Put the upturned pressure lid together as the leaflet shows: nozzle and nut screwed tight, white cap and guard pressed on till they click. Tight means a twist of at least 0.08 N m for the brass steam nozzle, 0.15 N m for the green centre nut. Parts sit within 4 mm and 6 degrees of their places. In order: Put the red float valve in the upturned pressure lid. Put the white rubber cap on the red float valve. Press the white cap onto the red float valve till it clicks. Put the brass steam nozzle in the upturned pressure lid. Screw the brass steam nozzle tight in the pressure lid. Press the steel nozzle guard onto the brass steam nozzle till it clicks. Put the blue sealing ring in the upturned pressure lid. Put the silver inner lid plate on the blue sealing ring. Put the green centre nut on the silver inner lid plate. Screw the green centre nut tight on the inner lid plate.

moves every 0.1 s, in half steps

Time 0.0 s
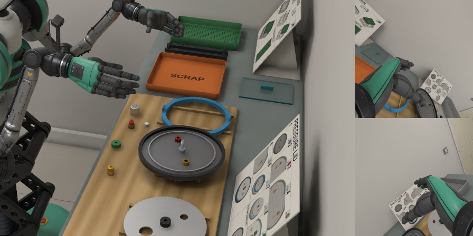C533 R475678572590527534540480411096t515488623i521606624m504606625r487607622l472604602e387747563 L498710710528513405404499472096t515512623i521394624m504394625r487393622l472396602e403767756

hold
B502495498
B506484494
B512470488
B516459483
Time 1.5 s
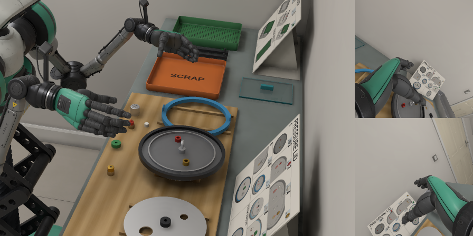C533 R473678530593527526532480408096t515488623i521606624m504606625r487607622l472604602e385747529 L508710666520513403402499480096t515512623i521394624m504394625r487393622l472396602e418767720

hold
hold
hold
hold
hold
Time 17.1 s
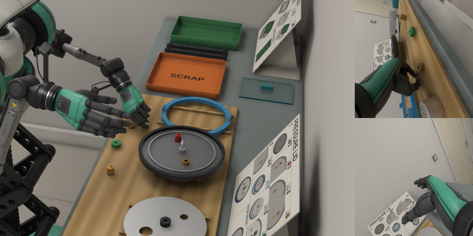C533 R473678530593527526532480408096t515488623i521606624m504606625r487607622l472604602e385747529 L485780670564577505493500600006t515468623i516438624m506456568r490460561l479460555e398749753

Lt500499500m500500499r500499498l500499499
Li500501500r500499499
Lt500497500i500502500
Lt500497500i500503500
Lt500496499i500504499m500499499r500499499l500500499
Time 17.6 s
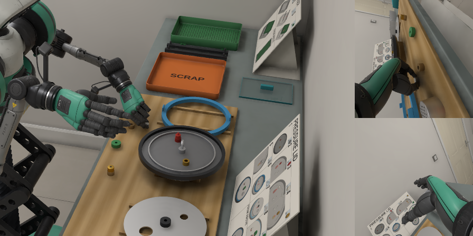C533 R473678530593527526532480408096t515488623i521606624m504606625r487607622l472604602e385747529 L485780670564577505493500600005t515467624i516439625m506456567r490459560l479459554e398749753

Lt500495499i500505499m500499498r500499498
Ll500500499
hold
Lt501495499i501506499m500500499
Lt501494499l500499499
Li501506498
hold
L503500501
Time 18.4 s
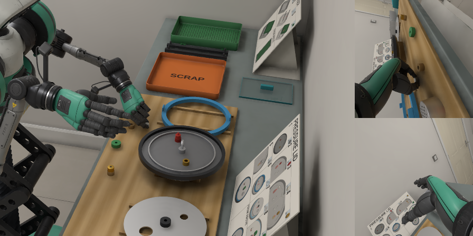C533 R473678530593527526532480408096t515488623i521606624m504606625r487607622l472604602e385747529 L485780670564577505493500600004t515466624i516440625m506455564r490458558l478458552e398749753

L509488501
L518472498i501505499
L536456493t500497499i500503499m500500501l501501501
L548444487m500500502r500500501l501501502e555510476
L543428476m500501503r500500502e563512467
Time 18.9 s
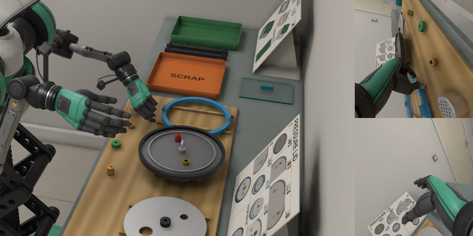C533 R473678530593527526532480408096t515488623i521606624m504606625r487607622l472604602e385747529 L492772669564577505492500600004t515467624i516439625m507456565r490458558l479459553e406750750

L530416463e568508464
L518418446e575508451
L516432430e576512436
L521458416
L532482408
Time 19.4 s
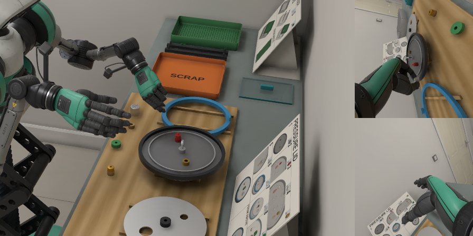C533 R473678530593527526532480408096t515488623i521606624m504606625r487607622l472604602e385747529 L499754653564577506492499600004t515467624i516439625m507457567r490458560l479459554e426753735

L542498413498502501500
L547502422
L542506434t500495499
L534510447i501505499
L520516471499500498500t501494499m500499499r500500499
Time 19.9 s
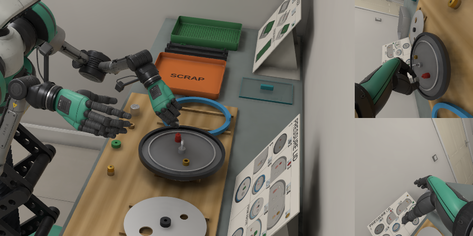C533 R474678530593527526532480408096t515488623i521606624m504606625r487607622l472604602e385747529 L510754633564577505493499600004t515466624i516439625m507457567r490458560l479459554e438753716

L510518491t501494498i501507498m500499498l500500499
L502514499i501506499
L500508500t500497499i500504499
Lm500500501r499500501l500500501
Lm500500502
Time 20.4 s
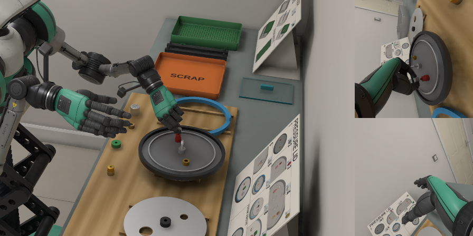C533 R473678530593527526532480408096t515488623i521606624m504606625r487607622l472604602e385747529 L511757632564577505493500600004t515466624i515439625m507456566r490458559l478459553e438754715

hold
L501500502
hold
hold
hold
L498500501501500504500
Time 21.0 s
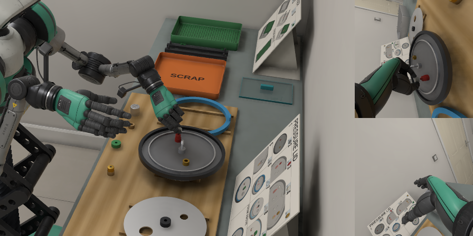C533 R473678530592527526532480408096t515488623i521606624m504606625r487607622l472604602e385747529 L511757632564577505493500600004t515466624i515439625m507456567r490458560l478459554e438754715

L498500501502500508500
L498502501
L500504500
L500506500
L500508500
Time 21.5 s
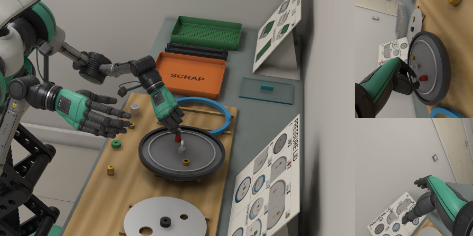C533 R473678530592527526532480408096t515488623i521606624m504606625r487607622l472604602e385747529 L511759632561579506493498600004t515466624i515439625m507456567r490458560l478459554e438753715

L498508501
L500506500
hold
hold
L498500501
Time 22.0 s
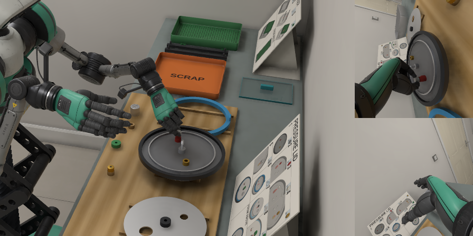C533 R473678530592527526532480408096t515488623i521606624m504606625r487607622l472604602e385747529 L511760632562579506493498600004t515466624i515439625m507456567r490458560l478459554e438754715

hold
hold
hold
Lt500498500i500502500
L500498500t500499500i500501500
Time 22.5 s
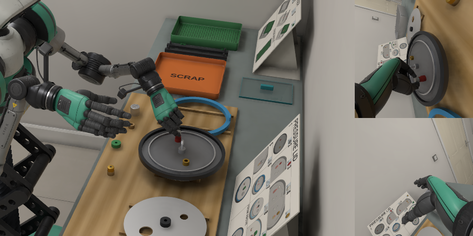C533 R473678530593527526532480408096t515488623i521606624m504606625r487607622l472604602e385747529 L511760632562579506493498600004t515467624i515439625m507456567r490458560l478459554e437754715

L500496500t500501500i500499500
L500496500t500502500i500498500
L501494502t500503500i500498500
L501494502499500504500t500503500i500497500
L504492501498500526500t500503500m500500502r500500502l500500502
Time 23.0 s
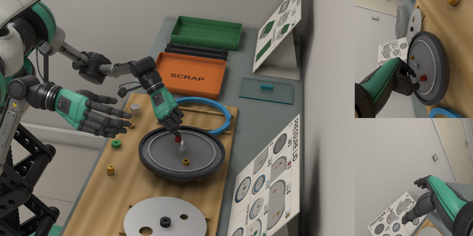C533 R473678530593527526532480408096t515488623i521606624m504606625r487607622l472604602e385747529 L511759632561579506493498600009t515470624i516436626m507456567r490458560l478459554e438753715

L506490500494500548500i499498500m500502504r500502503l501502503
L508488499493500559500t500502500r500501504
L510486499494500561500m500501503r500501503l501501503
L510486499494500554500i500499500m500500502
L511488501495500544500r500500502
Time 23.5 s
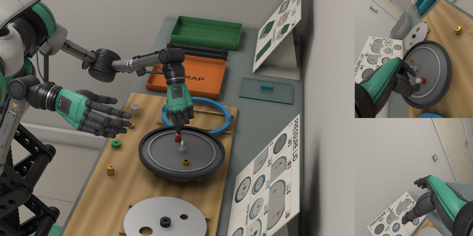C533 R474678530593527526532480408096t515488623i521606624m504606625r487607622l472604602e385747529 L512757632515599502493500600012t515472624i515434626m507457572r490460565l479461559e448743704

L506492500496500528500m499499502
L502496499499500515500
L502498499500500506500
hold
hold
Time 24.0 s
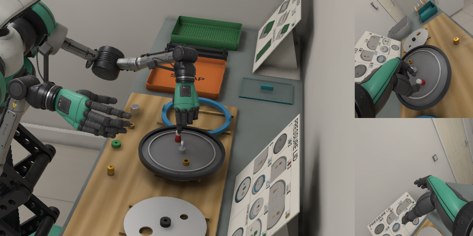C533 R473678530593527526532480408096t515488623i521606624m504606625r487607622l472604602e385747529 L512756632500600500493500600013t515473624i515433626m506457574r490460566l479461559e451739700

hold
Lt500495500i500506500
L501502502
L501504502t500495500i500506500
L499504503t500496500i501506500
Lt500496500i501506500
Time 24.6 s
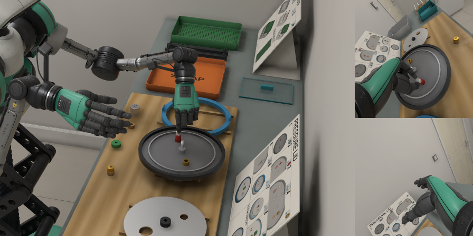C533 R473678530592527526532480408096t515488623i521606624m504606625r487607622l472604602e385747529 L512757633500600500492500600002t515466624i516442626m506456574r490460566l479461559e451740700

L500502500500498500500t500496500i501507500
L500504500t500496500i501506499
L500504500t500495500
L500504500t500495500
L500506500t500495500i500499500
